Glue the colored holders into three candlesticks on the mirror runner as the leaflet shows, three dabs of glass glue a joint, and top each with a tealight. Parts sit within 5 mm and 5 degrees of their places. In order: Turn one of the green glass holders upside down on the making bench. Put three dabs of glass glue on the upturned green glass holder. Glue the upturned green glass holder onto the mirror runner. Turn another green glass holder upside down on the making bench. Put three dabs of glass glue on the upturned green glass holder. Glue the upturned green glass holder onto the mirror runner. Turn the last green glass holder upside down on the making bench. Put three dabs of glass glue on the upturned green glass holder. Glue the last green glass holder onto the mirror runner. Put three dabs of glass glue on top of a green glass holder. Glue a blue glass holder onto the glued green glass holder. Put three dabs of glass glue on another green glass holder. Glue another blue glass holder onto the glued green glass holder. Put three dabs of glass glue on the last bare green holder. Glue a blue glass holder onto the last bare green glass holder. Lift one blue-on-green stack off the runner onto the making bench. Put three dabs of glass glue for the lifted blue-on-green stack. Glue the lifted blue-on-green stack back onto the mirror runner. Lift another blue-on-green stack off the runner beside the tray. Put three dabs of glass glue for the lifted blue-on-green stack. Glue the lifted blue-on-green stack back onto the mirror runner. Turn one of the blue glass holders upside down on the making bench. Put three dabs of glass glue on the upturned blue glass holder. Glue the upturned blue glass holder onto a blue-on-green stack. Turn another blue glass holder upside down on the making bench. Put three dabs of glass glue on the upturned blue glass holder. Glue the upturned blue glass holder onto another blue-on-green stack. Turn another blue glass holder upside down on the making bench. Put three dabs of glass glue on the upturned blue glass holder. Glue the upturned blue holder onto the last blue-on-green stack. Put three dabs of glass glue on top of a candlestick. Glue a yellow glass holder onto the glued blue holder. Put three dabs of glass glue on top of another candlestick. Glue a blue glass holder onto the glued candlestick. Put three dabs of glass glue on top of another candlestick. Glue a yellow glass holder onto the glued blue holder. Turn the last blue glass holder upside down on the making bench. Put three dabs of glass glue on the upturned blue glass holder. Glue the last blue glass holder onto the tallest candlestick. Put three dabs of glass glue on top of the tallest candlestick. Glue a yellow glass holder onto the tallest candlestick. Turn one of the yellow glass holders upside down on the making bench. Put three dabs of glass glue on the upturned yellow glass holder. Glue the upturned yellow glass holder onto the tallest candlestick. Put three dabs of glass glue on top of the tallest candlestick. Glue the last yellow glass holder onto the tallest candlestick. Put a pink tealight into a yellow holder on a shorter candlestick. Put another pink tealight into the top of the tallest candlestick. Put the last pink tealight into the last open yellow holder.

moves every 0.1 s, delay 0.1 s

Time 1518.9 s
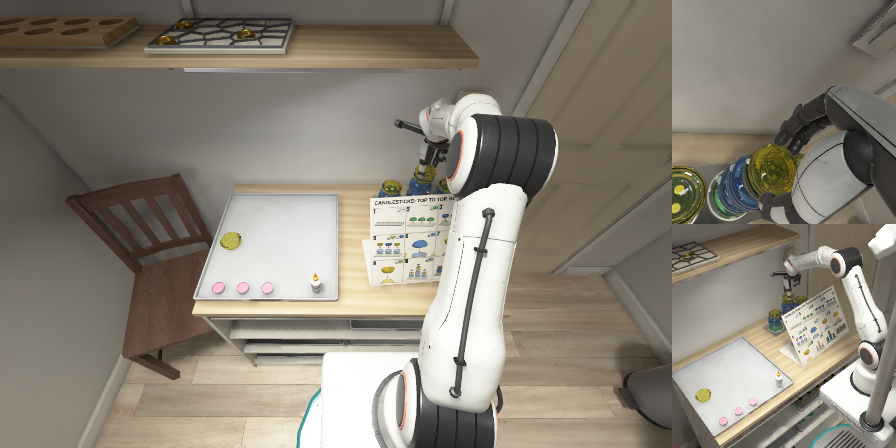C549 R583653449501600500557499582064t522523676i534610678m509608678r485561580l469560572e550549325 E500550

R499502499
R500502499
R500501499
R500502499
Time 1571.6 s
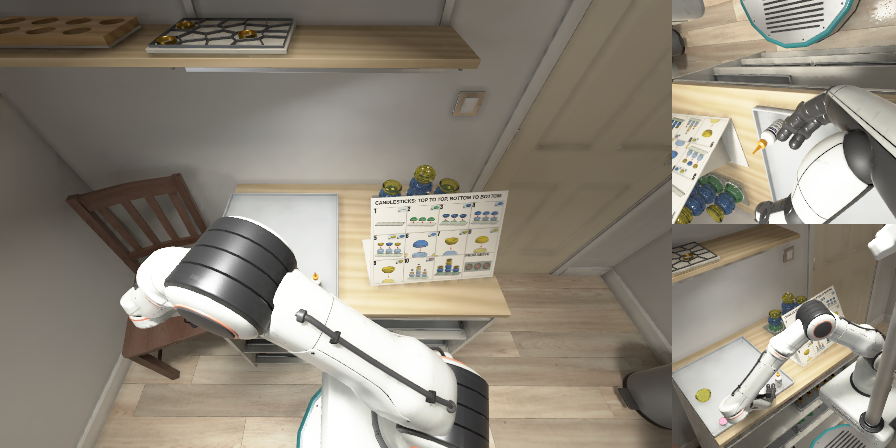C549 R461663348574504567514597478087t521513677i534620678m509621678r486557594l470555584e476558290 E500550

R495496513509503514500
R494497513509503515500
R493498514509503515500
R493498514508503515500
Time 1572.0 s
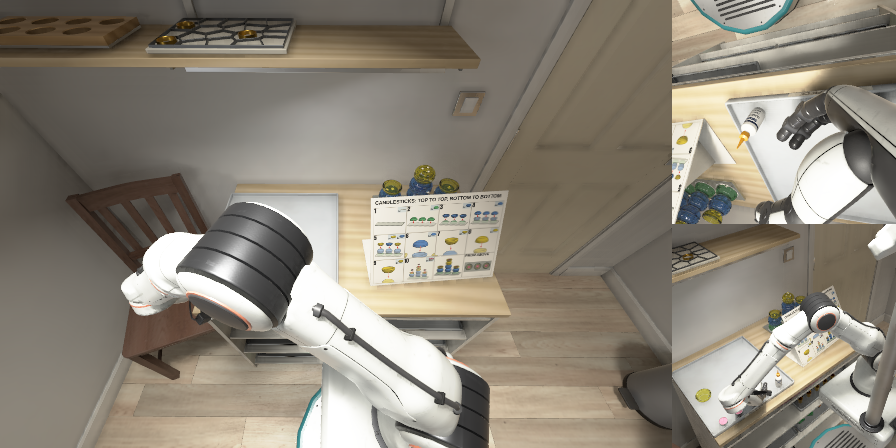C549 R458663354577511563492599493087t521513677i534620678m509621678r486557594l470555584e481554291 E500550

R493498513507503515500
R492498512508503516500
R492499512507504516500
R492499511507504516500
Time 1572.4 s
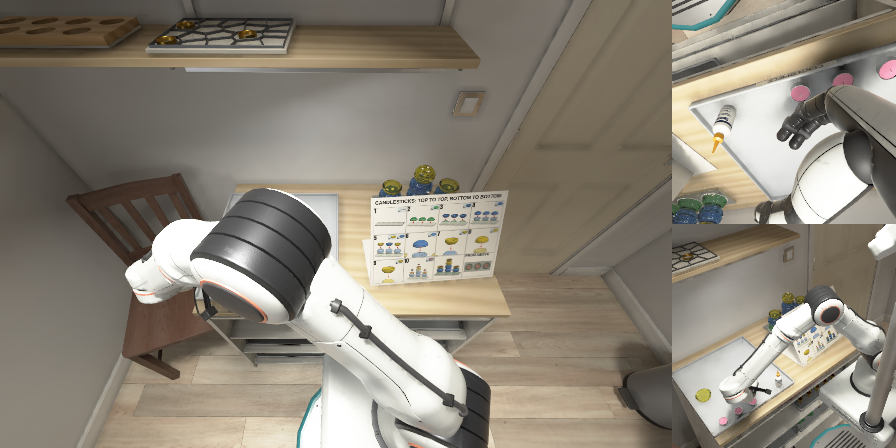C549 R455663359577520561469595507087t521513677i534620678m509621678r486557594l470555584e486550291 E500550

R492499510506504515500
R494499507505503512500
R496499505503502508500
R498500503501501505500
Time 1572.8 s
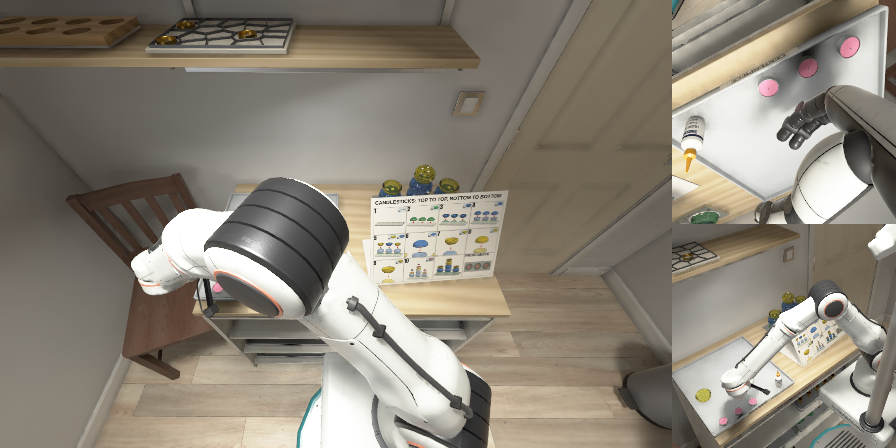C549 R451663364575531558451585518087t521512677i534620678m509621678r486557594l470555584e489547291 E500550

hold
R501499500
hold
hold
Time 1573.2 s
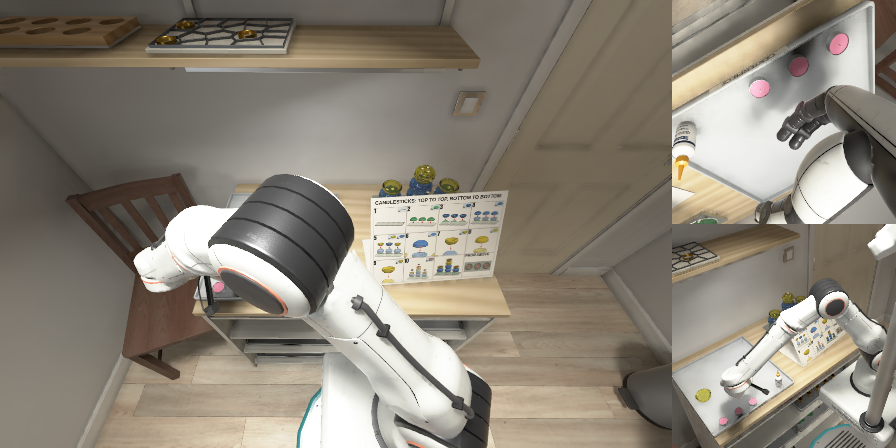C549 R450663365575534557447583519087t521512677i534620678m509621678r486557594l470555584e490546291 E500550

R499499500501501502500
R497499502502502504500
R495500504503504507500
R493501505503505510500
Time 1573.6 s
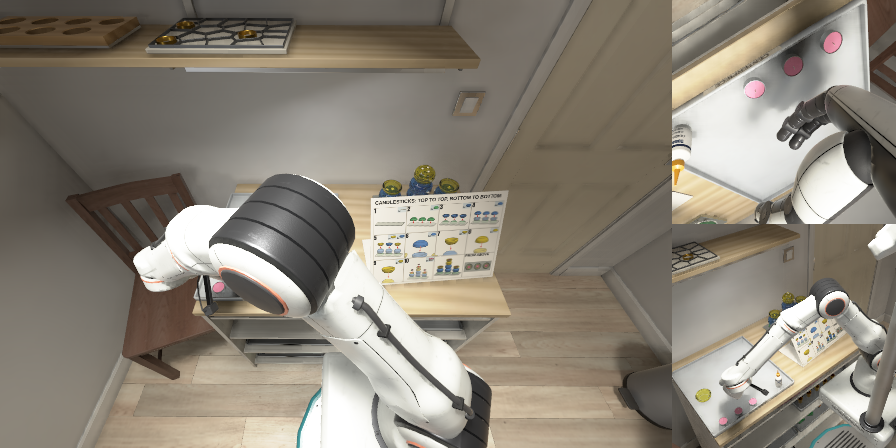C549 R449663365574536556444580522087t521512677i534620678m509621678r486557594l470555584e490546291 E500550

R491501506504506512500
R489501507504508513500
R488500508504509514500
R488499509504509514500
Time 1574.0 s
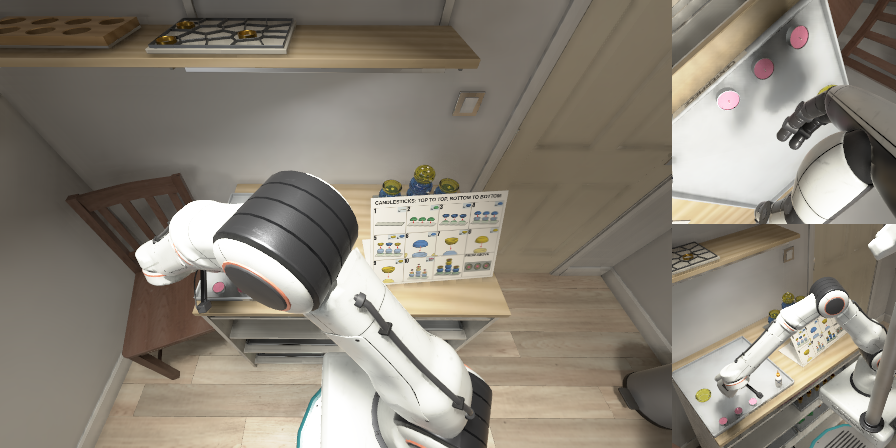C549 R444665368573546550434567534087t521512677i534620678m509621678r486557594l470555584e491546292 E500550

R488499509504510514500
R488499509504511513500
R488499509503511512500
R488499510503511512500
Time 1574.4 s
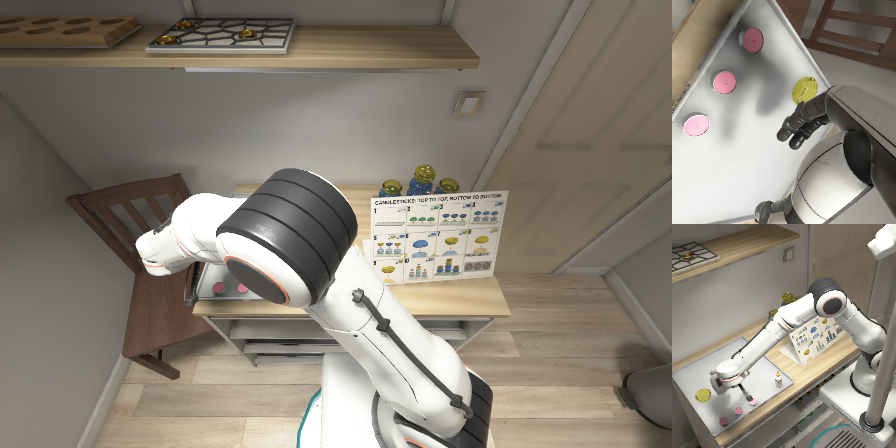C549 R438665372570558541429551549087t521512677i534620678m509621678r486557594l470555584e491547294 E500550

R489500510504511512500
R489500510504512511500
R488499510503512511500
R488498510503512511500
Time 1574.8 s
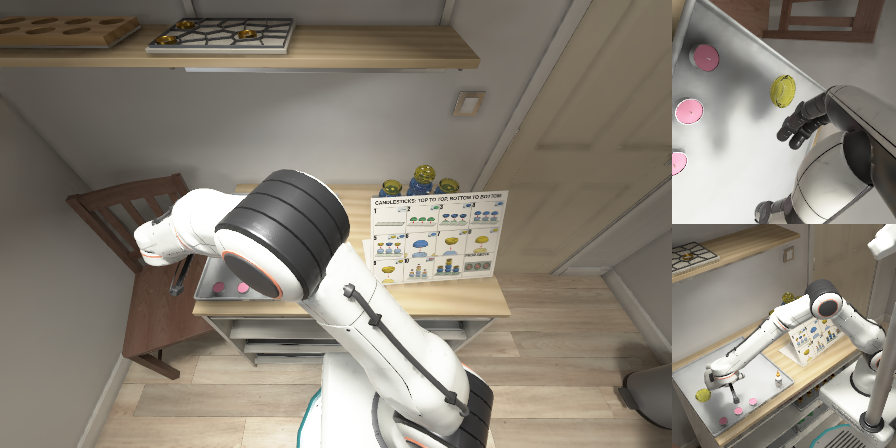C549 R432666376566568531432536564087t521512677i534620678m509621678r486557594l470555584e489549296 E500550

R489499510503512511500
R489499510503513510500
R490499510503513510500
R490499511503514510500
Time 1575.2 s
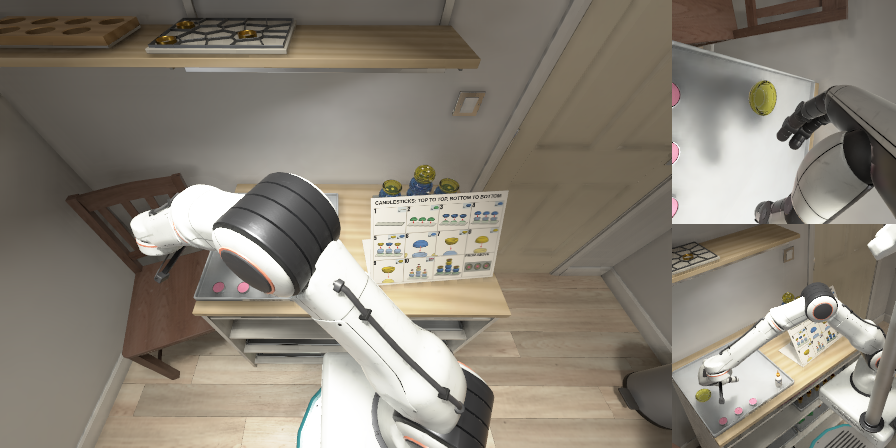C549 R426667380560577521442523578087t521512677i534620678m509621678r486557594l470555584e487552298 E500550

R491499510503514509500
R491500510503514509500
R491500510503513509500
R491500510503514509500
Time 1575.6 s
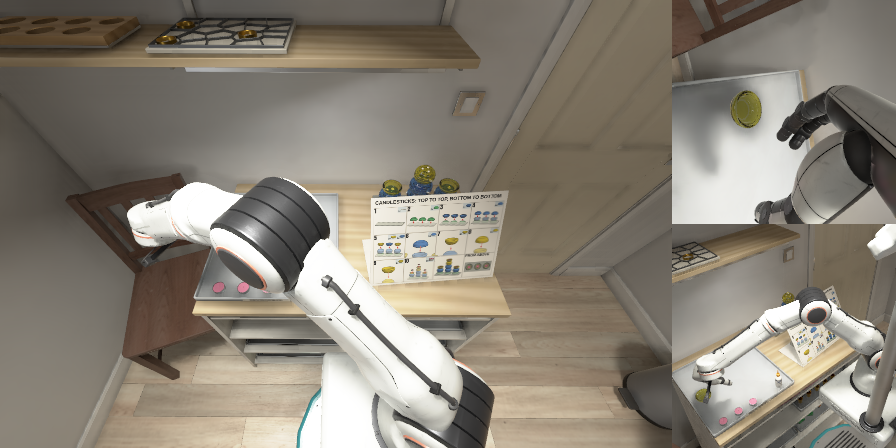C549 R422667384552585512458513590087t521512677i533620678m509621678r486557594l470555584e484556301 E500550

R491500510503514509500
R491501510503514509500
R492501510503514508500
R493501510503514508500
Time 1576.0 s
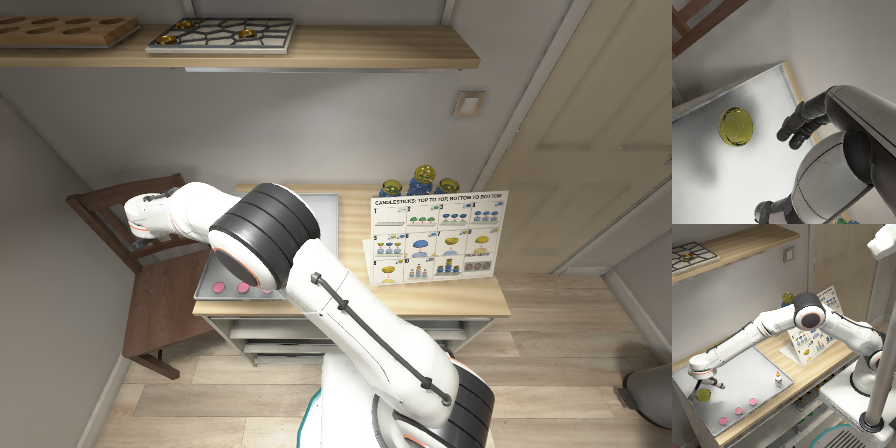C549 R417668388542591505477505597087t521512677i534620678m509621678r486557594l470555584e481560304 E500550

R494501510503515508500
R494501510503515508500
R493501509503514508500
R493500508503514508500
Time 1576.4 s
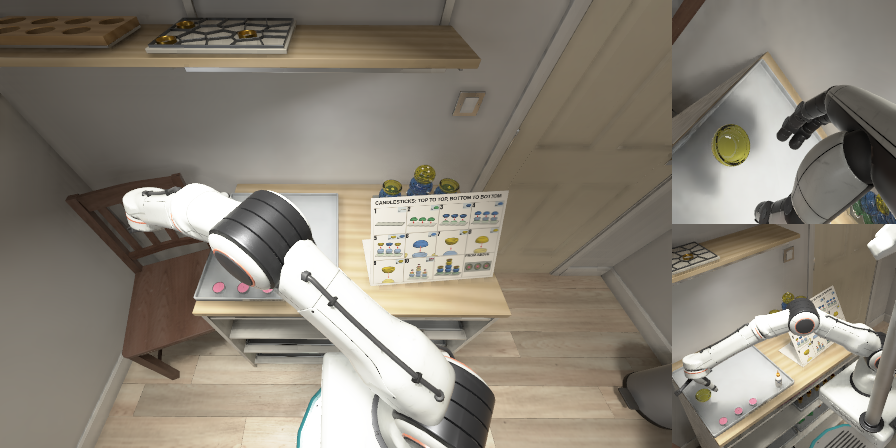C549 R413669393531595501500499600087t521512677i534620678m509621678r486557594l470555584e478566307 E500550

R494501507503515508500
R496502507503515508500
R496502508503515508500
R496502508503515507500
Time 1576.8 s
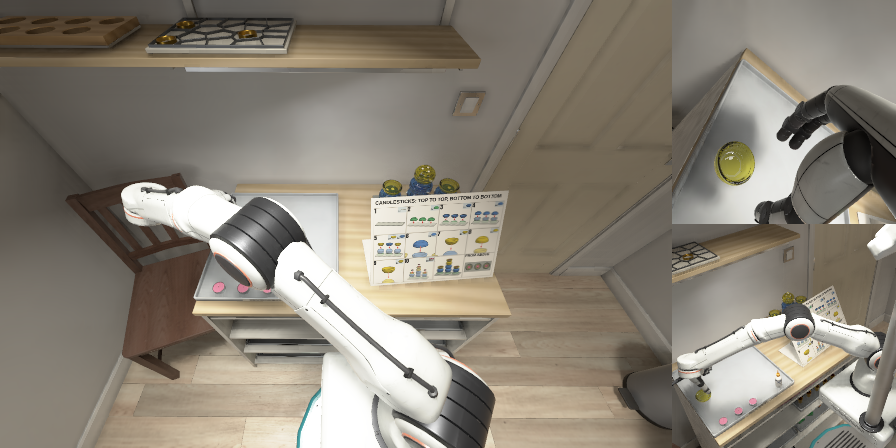C549 R409671396519598499523497597087t521512677i533620678m509621678r486557594l470555584e476572310 E500550

R496503507502515507500
R497503506502515507500
R498503506503514507500
R497505505503513507500
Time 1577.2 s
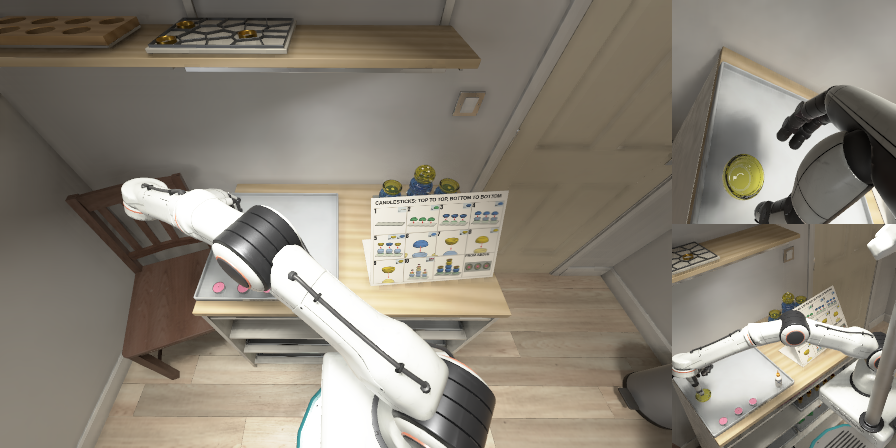C549 R407672400508600499545497589087t521512677i533620678m509621678r486557594l470555584e474579313 E500550

R498508504502511506500
R499512503501507504500
R499515501501504502500
R500518499
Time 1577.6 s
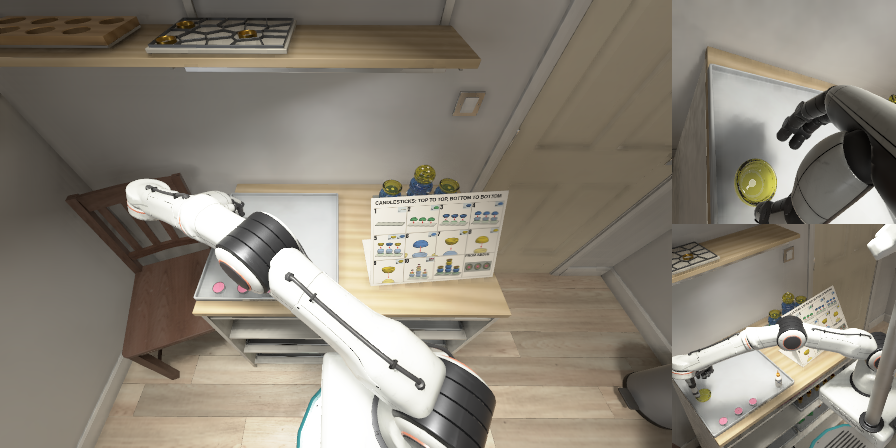C549 R405677402501600501558499582087t521512677i534620678m509621678r486557594l470555584e472584315 E500550

R500518499
R501515499
R501510500
R502505500
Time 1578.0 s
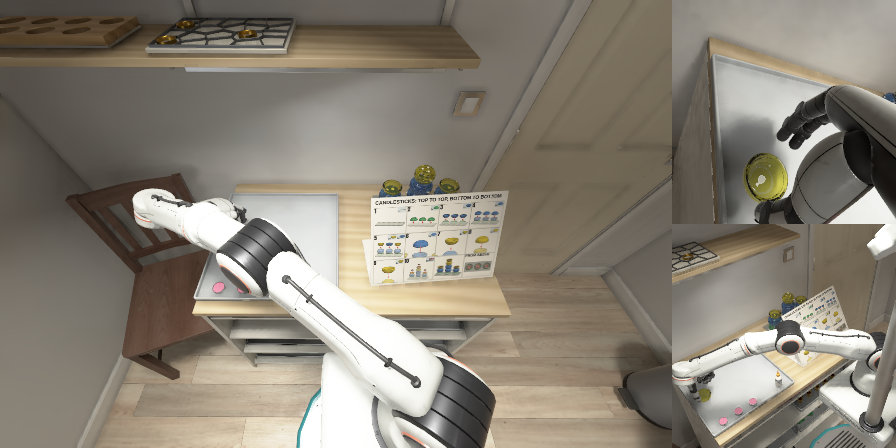C549 R405685402501600501558499581087t521512677i534620678m509621678r486557594l470555584e471589315 E500550

R502501500
R501499499
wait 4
R501498498
hold
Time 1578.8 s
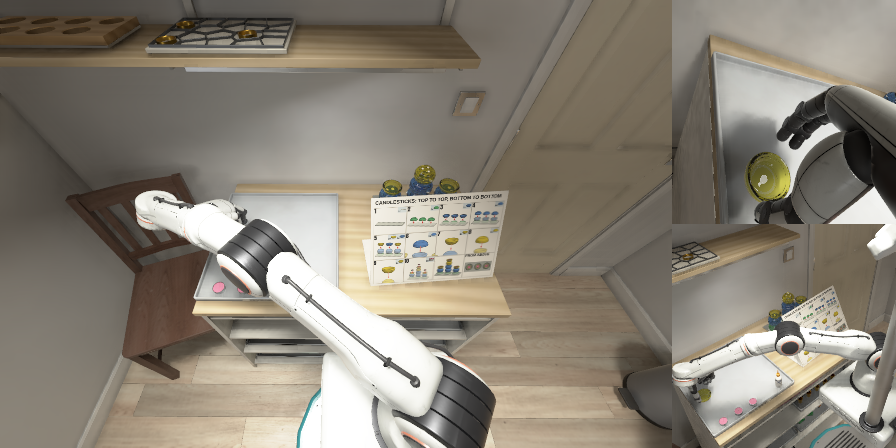C549 R405686402500600501558499581087t521512677i534620678m509621678r486557594l470555584e470590316 E500550

hold
hold
R503501499
R504505498499500500500
R504508498
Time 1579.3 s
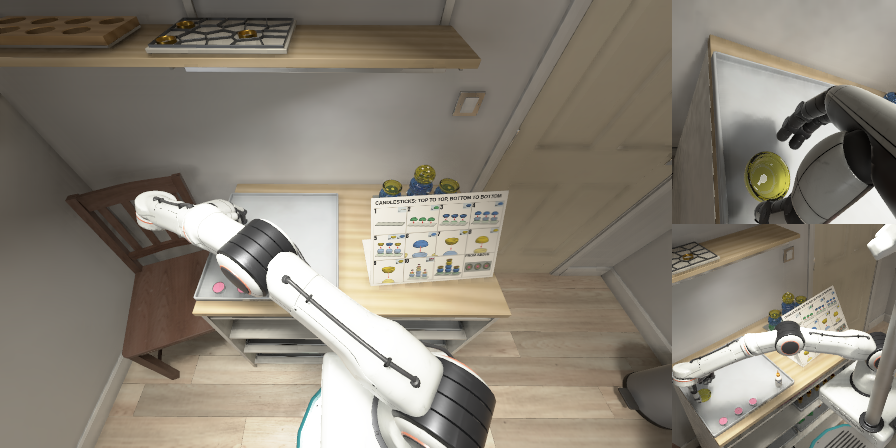C549 R405686402501600501558499581087t521512677i534620678m509621678r486557594l470555584e470589316 E500550

R503510499500501500500
R502511499
R501510499
R501509498
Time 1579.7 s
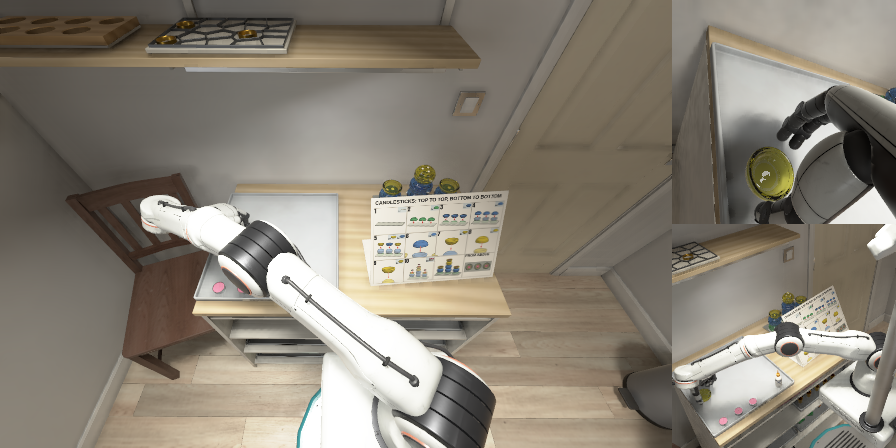C549 R406691402501600501559499581087t521512677i534620678m509621678r486557594l470555584e470592316 E500550

R501507498
R501505499
R501502499
hold
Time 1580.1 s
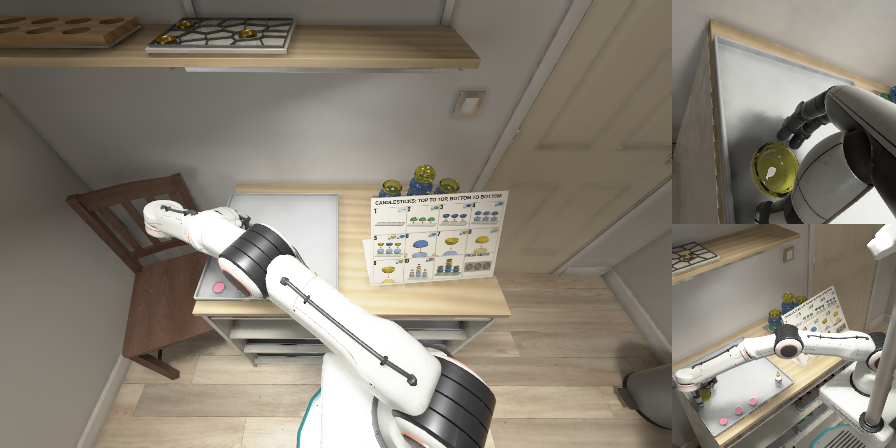C549 R406695401501600501559499581087t521512677i534620678m509621678r486557594l470555584e470594316 E500550

hold
hold
Rt500507500i500496500m500495500
hold
Rt500506500i500496500m500495500
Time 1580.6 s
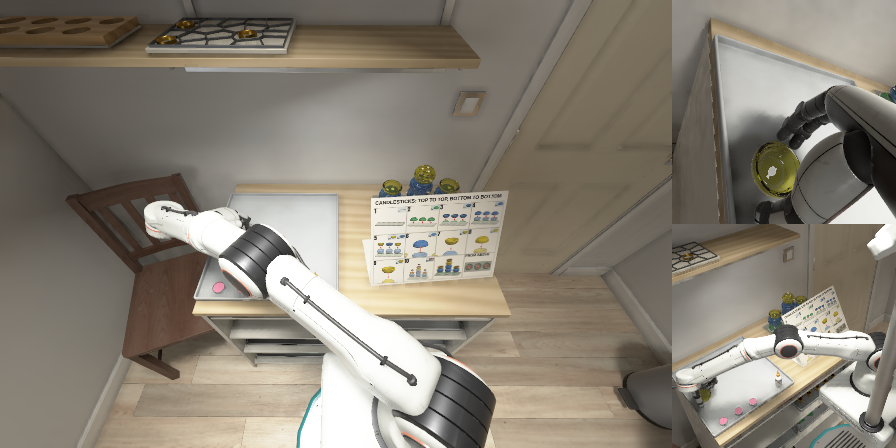C549 R406695401501600501559499581084t521514677i533620678m509620678r486557594l470555584e470594316 E500550

Rt500504500i500495500m500495500
Rt500503500i500495500m500495500
Rt500503500i500495500m500495500
Rt500499500i500499500m500499500
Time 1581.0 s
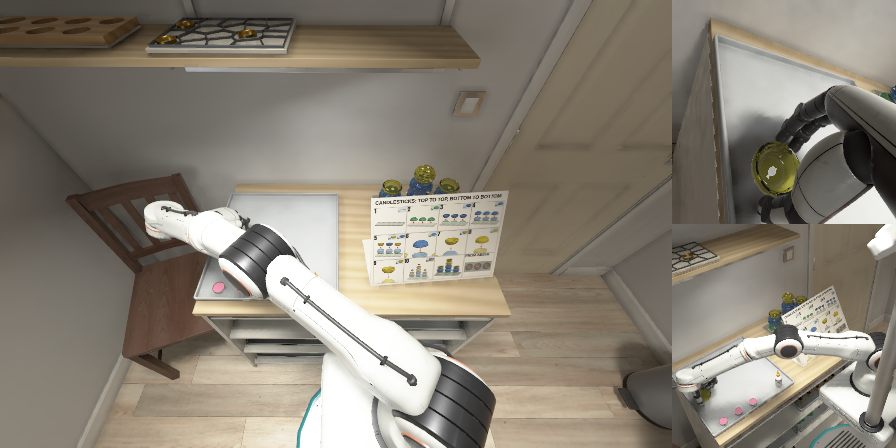C549 R406695401501600501559499581071t521520677i533614678m509613678r486557594l470555584e470594316 E500550

Rt500505499i500498499m500498499r500500499l500500499
Rt501510499i500496499m500496499r500500496l500500497
Rt501513499i500495500m500495499l501501496
Rm500495499r500500496l501501496
Rt500513499i499493500m500493499r500500496l501501496
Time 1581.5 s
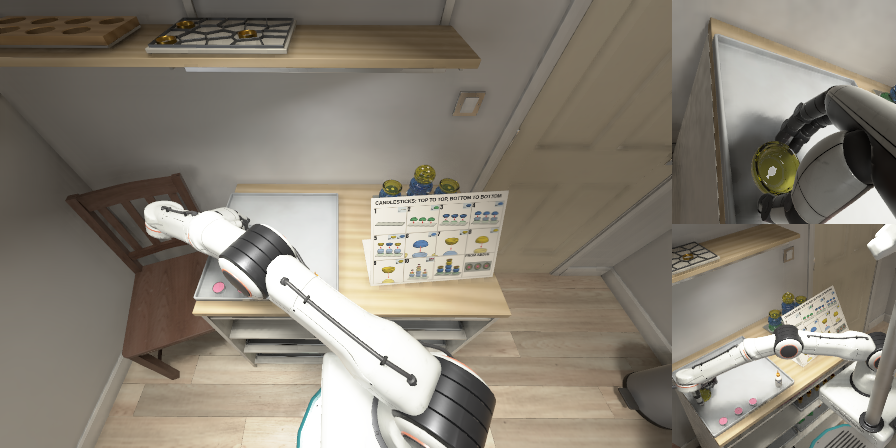C549 R406695401501600501559499581069t522522677i534613678m509611678r486557590l470556581e470594316 E500550

Ri499492499r500501496
Rr500501496l500501497
Rr500501496l500501497
hold
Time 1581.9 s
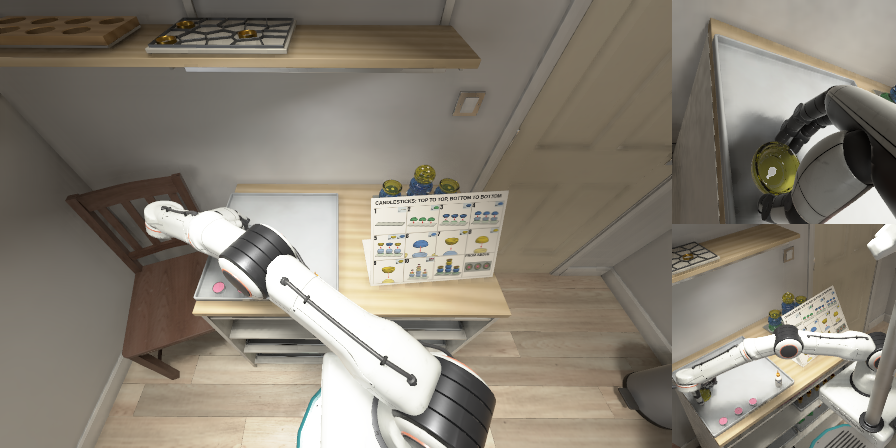C549 R406695401501600501559499581068t521522677i534612678m509611678r486558585l470557577e470594316 E500550

Rt501513498r500501496l500501497
hold
R501498499
R501494499r499502498l500501499
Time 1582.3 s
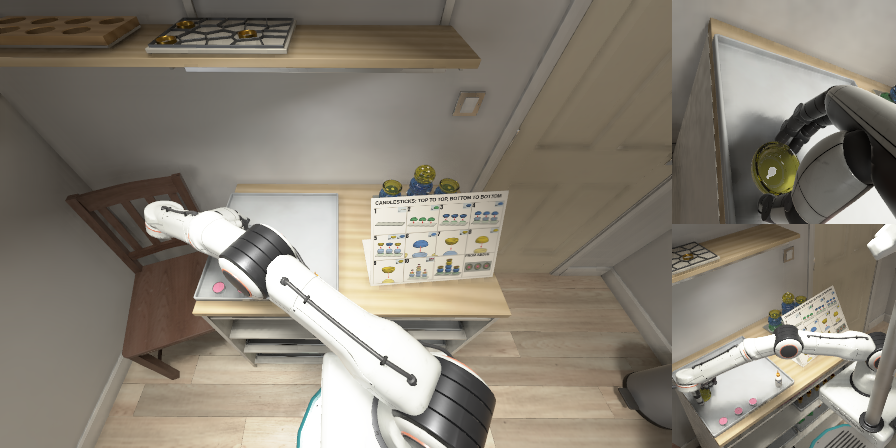C549 R406695401501600501559499581068t521522676i534612678m509611678r486559581l469558573e470594316 E500550

R501489499
R501484499
R501480500
R505477501
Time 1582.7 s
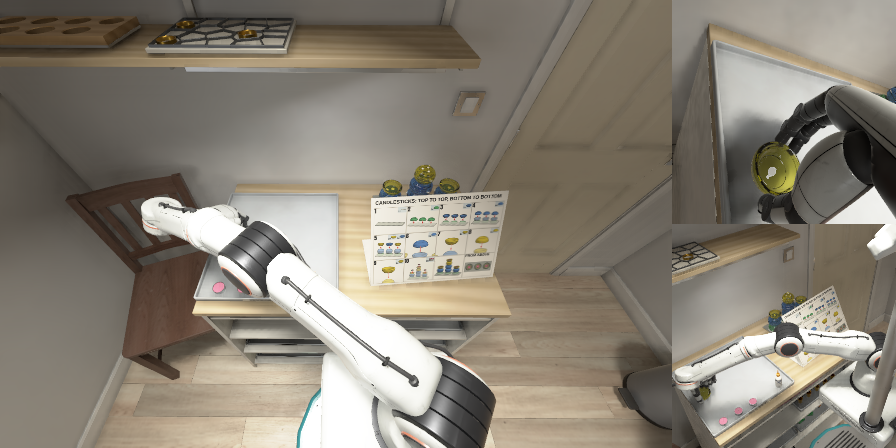C549 R406690401501600501559499581068t521522676i534612678m509611678r486560580l469559572e470592316 E500550

R513477503
R524477507
R536478512499499500500
R543479514
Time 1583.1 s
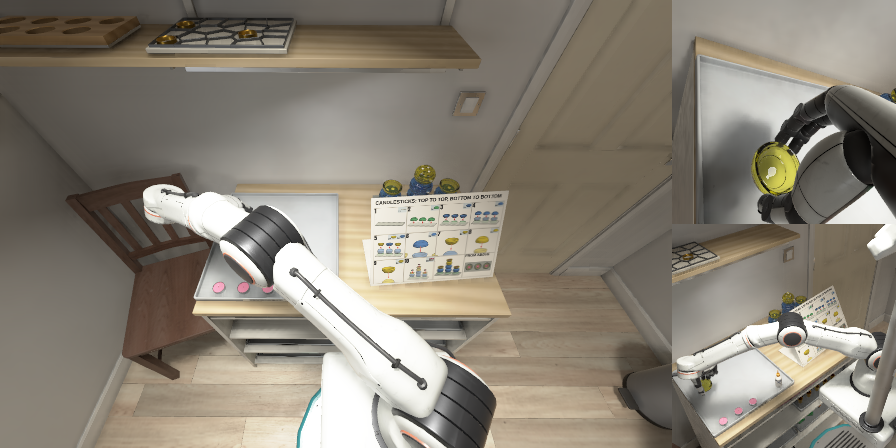C549 R413681404500600501559499581068t521522676i534611678m509611678r486560580l469559572e474582316 E500550

R547479514500499500500
R549479515
R551478516500499500500
R551478516500499499500
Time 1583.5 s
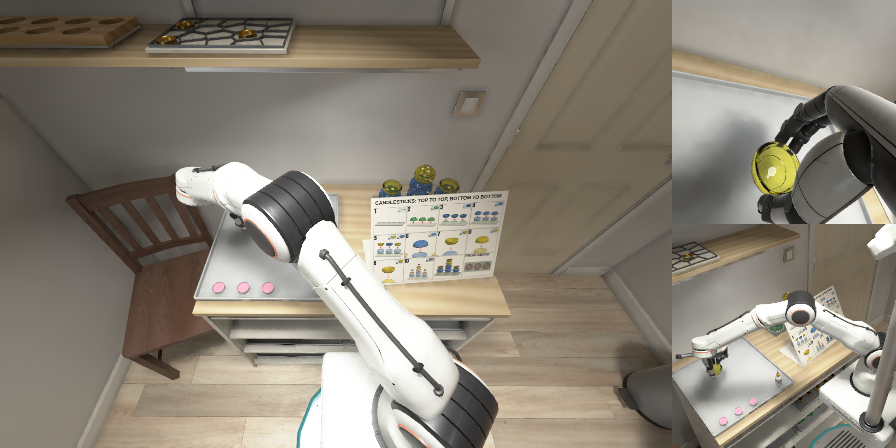C549 R433673411500600500557500582068t521522676i534611678m509611678r486560580l469559572e486566317 E500550

R550479516500499499500
R551481515500499499500
R552482514500499499500
R551483512501498499500
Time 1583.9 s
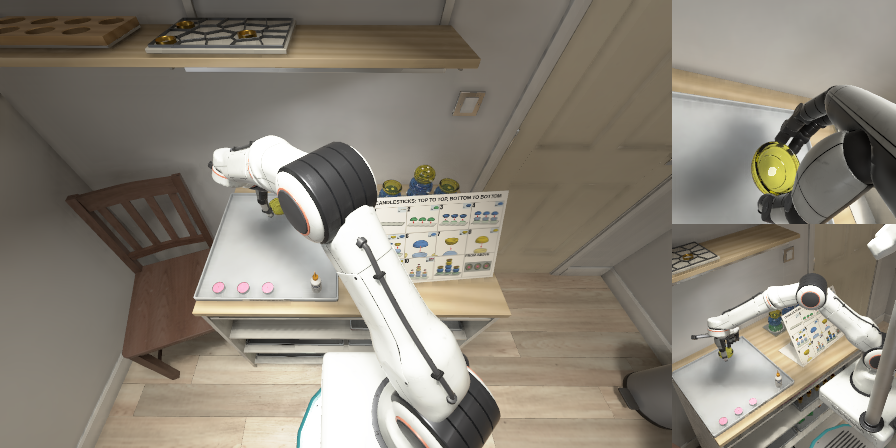C549 R455665418500600500555500583068t521522676i534611678m509611678r486560580l469559572e498555317 E500550

R551484510501497500500
R551485509500497500500
R551486510500498499500
R551487511500498499500
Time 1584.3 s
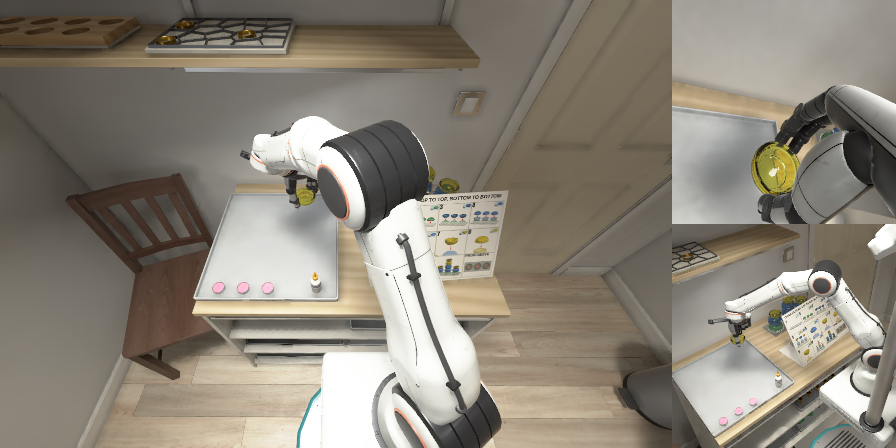C549 R477658423500600500551500586068t521522676i534611678m509611678r486560580l469559572e511546314 E500550

R553486512500498500500
R553486511501498500500
R551486509501497500500
R549487507500496499500
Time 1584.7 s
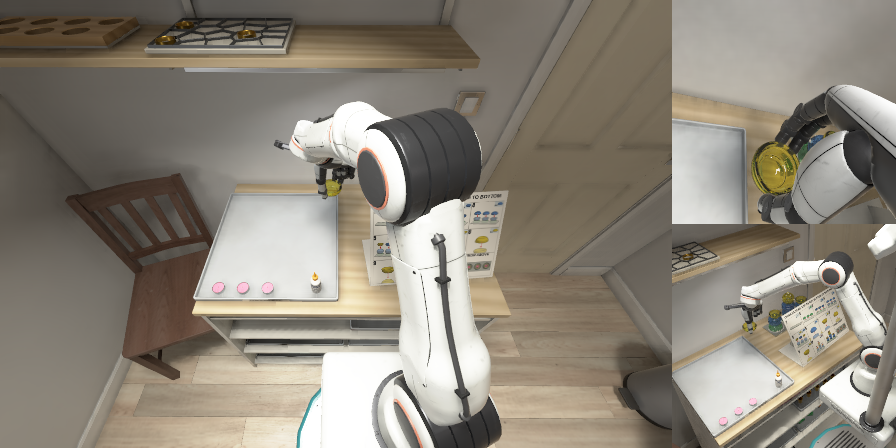C549 R500653428500600500548500588068t521522676i534611678m509611678r486560580l469559572e521541312 E500550

R550488506500495499500
R548490503501494500500
R548491502501494500500
R545492502501494500500
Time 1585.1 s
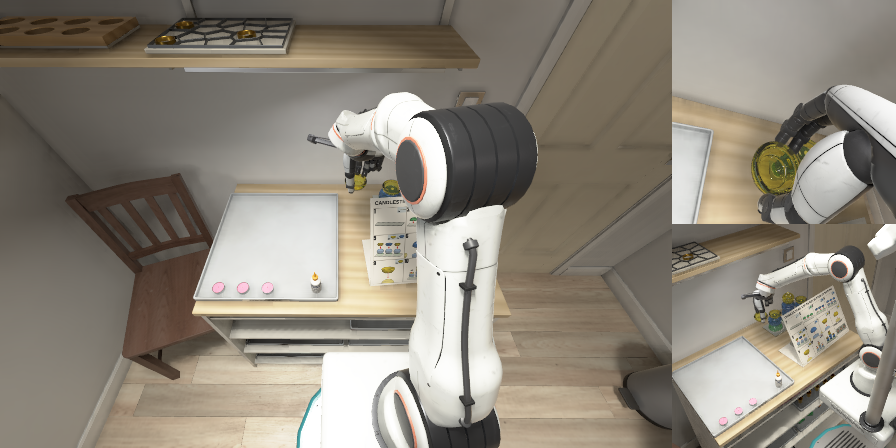C549 R521649431500600500540500592068t521522676i534611678m509611678r486560580l469559572e530538309 E500550

R544493502500493499500
R545492502500493499500
R544492502501492500500
R542492502501491500500
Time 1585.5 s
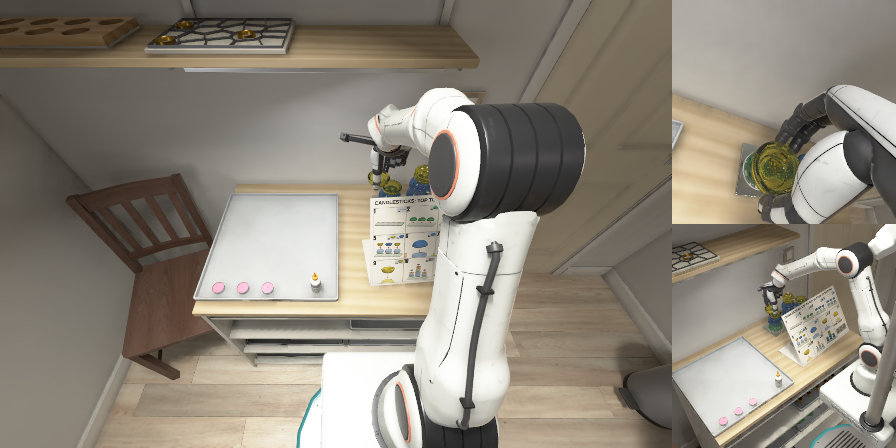C549 R540646432500600500530500596068t521522676i534611678m509611678r486560580l469559572e537536307 E500550

R540493502500490500500
R537493502500489500500
R535494501500489500500
R533495501501489500500
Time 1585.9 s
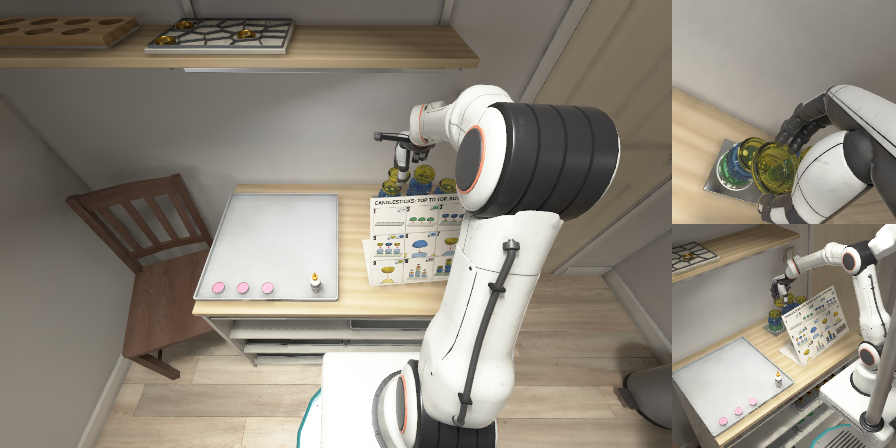C549 R557644434500600500514500599068t521522676i534611678m509611678r486560580l469559572e544536307 E500550

R529497502501488500500
R526498502500487500500
R521498502500488500500
R517498503501488500500
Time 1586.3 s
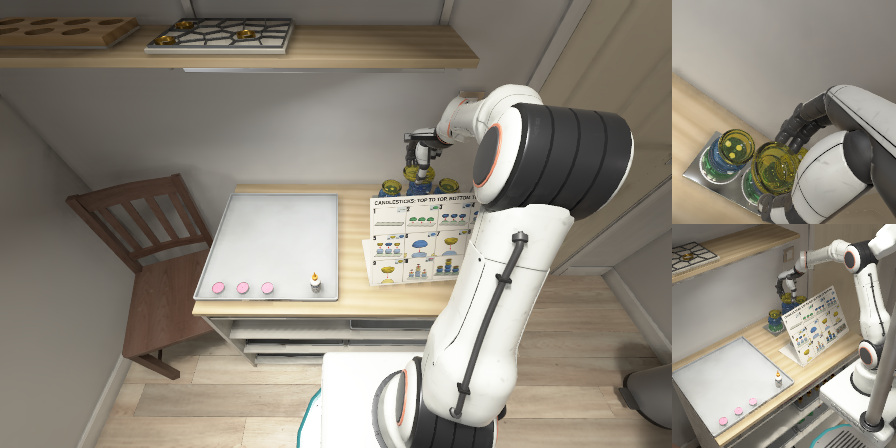C549 R569643435500600500495500600068t521522676i534611678m509611678r486560580l469559572e550538309 E500550

R514498503501488501500
R514499502500488501500
R515499502500489500500
R514499502500489500500
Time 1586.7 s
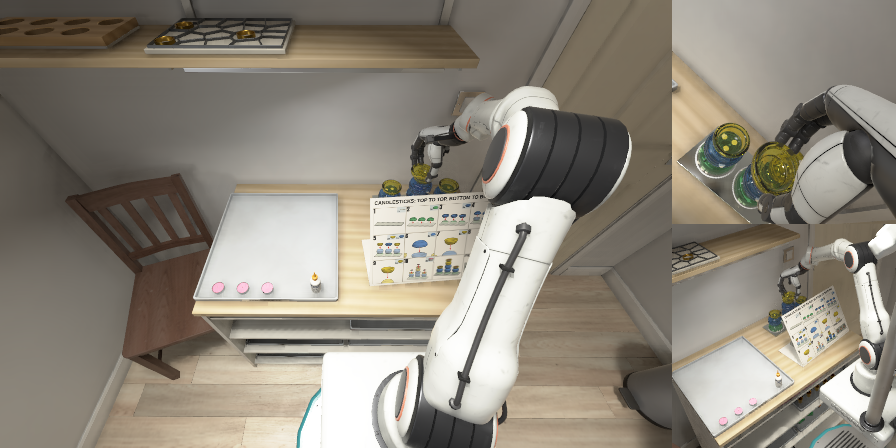C549 R575643437500600500477500597068t521522676i534611678m509611678r486560580l469559572e555542313 E500550

R513498503500489500500
R511498504500489501500
R509499506500490501500
R506499509501491500500
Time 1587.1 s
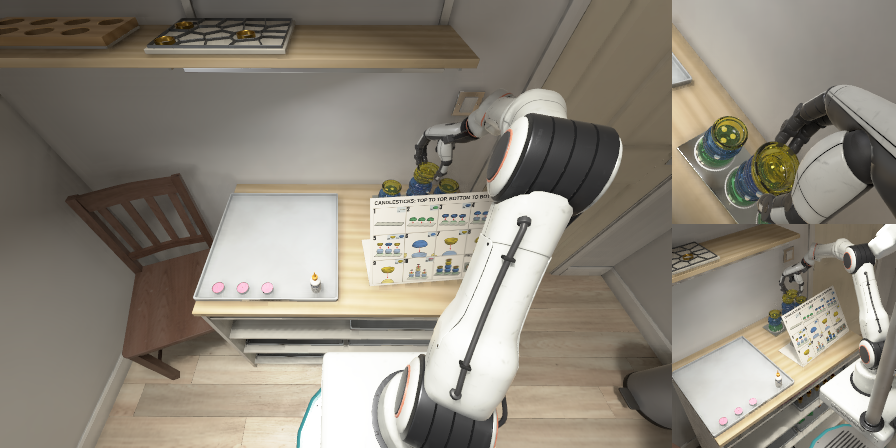C549 R581643439500600500461500592068t521522676i534611678m509611678r486560580l469559572e560546318 E500550

R504499511501491500500
R503499513500492500500
R502501514500493501500
R501501514500493501500
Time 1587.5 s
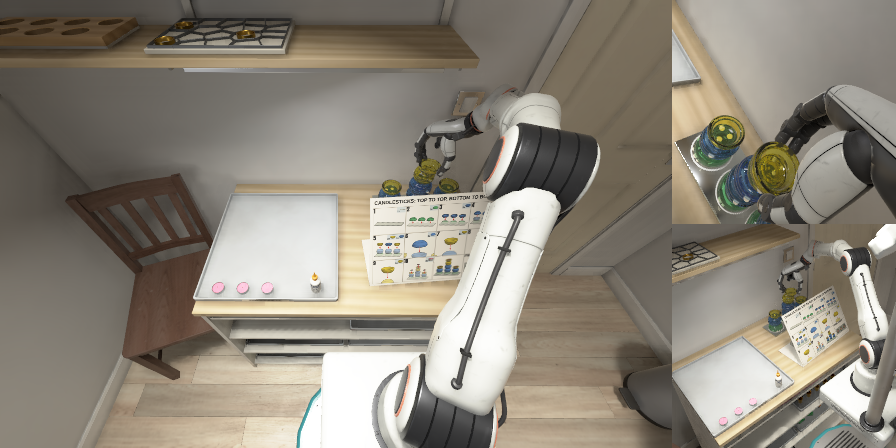C549 R583643444500600500449500586068t521522676i534611678m509611678r486560580l469559572e564553325 E500550

R501501511500495500500
R500501509501497500500
R500501506
R501500503
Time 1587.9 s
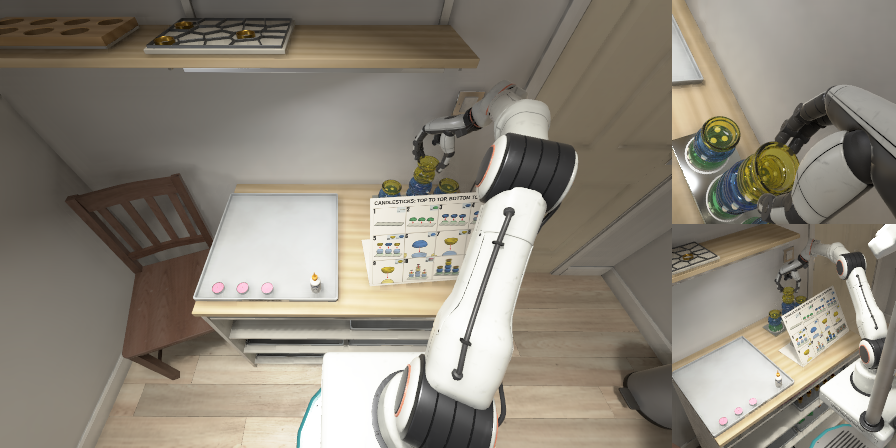C549 R583644449499600500443499582068t521522676i534611678m509611678r486560580l469559572e566560331 E500550

R500499501500500500500
hold
hold
hold
hold
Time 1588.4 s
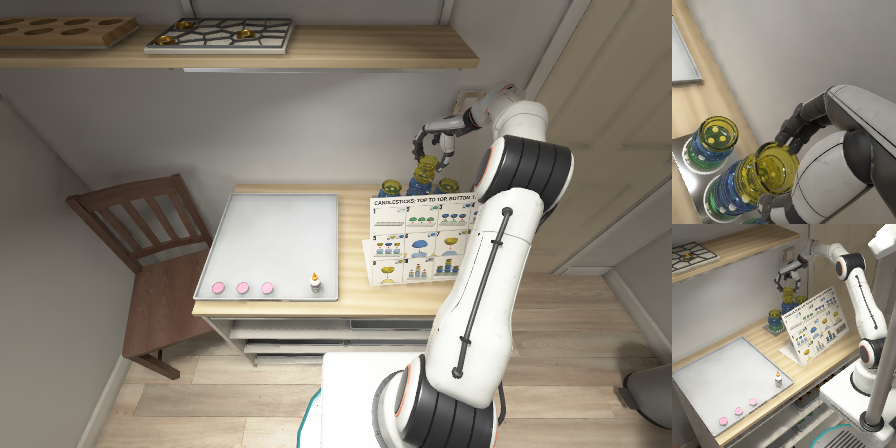C549 R583644450499600500443499582068t521522676i534611678m509611678r486560580l469559572e567561332 E500550

hold
R499499499
R498499499
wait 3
R500499498
R500500498
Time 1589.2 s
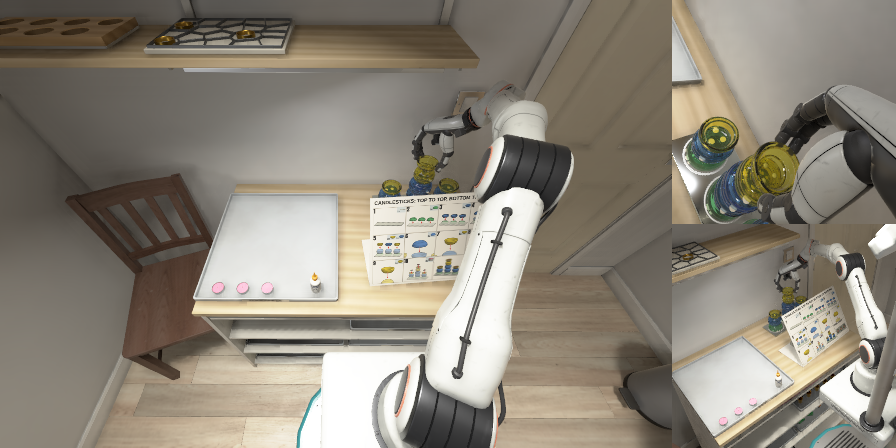C549 R583644450499600500443499582068t521522676i534611678m509610678r486560580l469559572e567561332 E500550

R500501498
R500501498
hold
R500500499
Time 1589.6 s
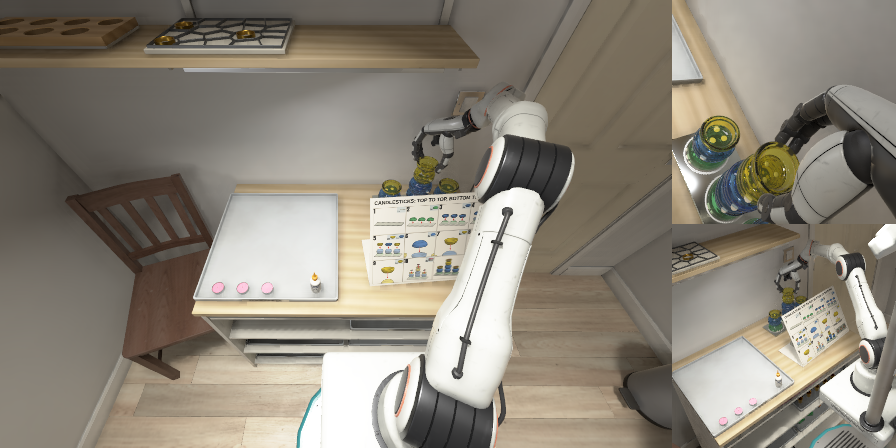C549 R583645450499600500443499582068t521522676i534611678m509611678r486560580l469559572e567561332 E500550

R499501499
R499502499
hold
R500499499
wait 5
R499500498501496500500
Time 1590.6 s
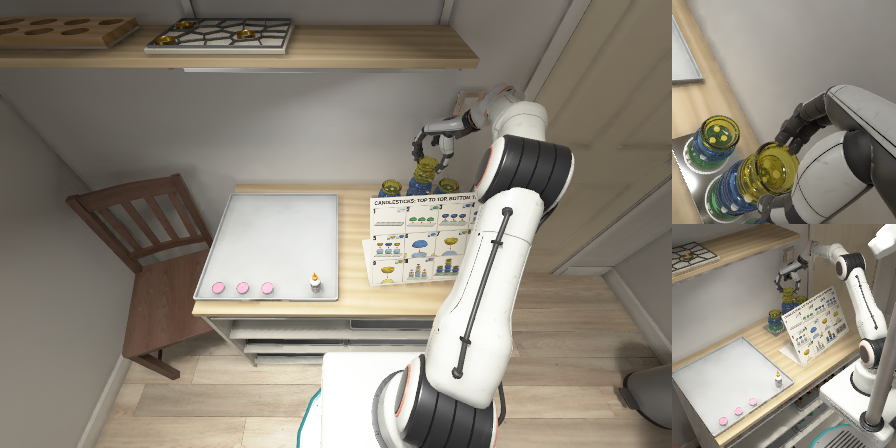C549 R583645450499600500443499582068t521522676i534611678m509610678r486560580l469559572e567561332 E500550

R499501498501493500500
R500500499501493500500
R500500499500493500500
R500500499500494500500
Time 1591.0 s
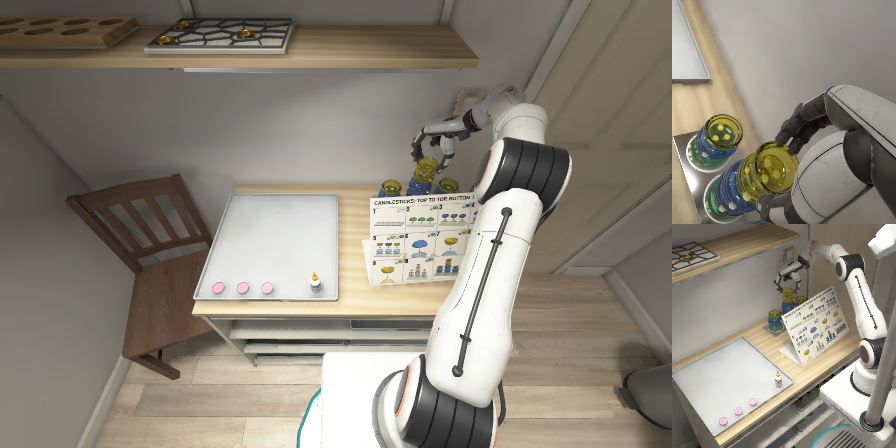C549 R583646450500600502436498577068t523522676i533612678m509610678r486560580l469559572e568563333 E500550

R499500499500495501500
hold
Rt498513499r500501499
hold
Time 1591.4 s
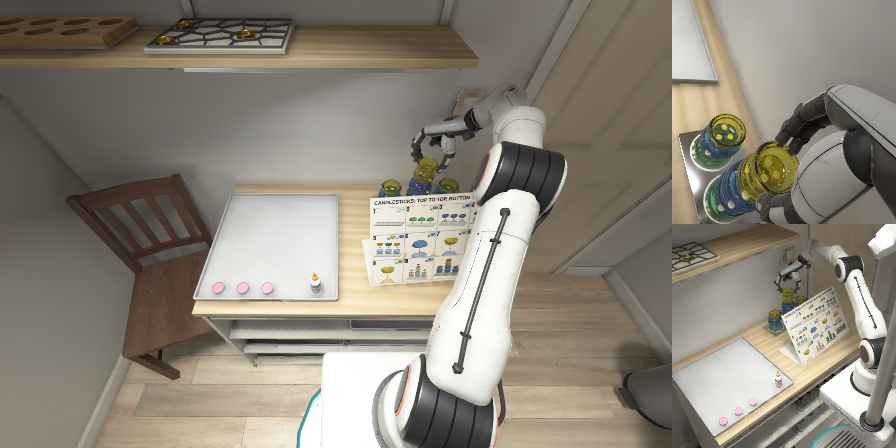C549 R583646450499600502432498573068t523522676i533612678m509610678r486560580l469559572e569566334 E500550

hold
hold
hold
hold
hold
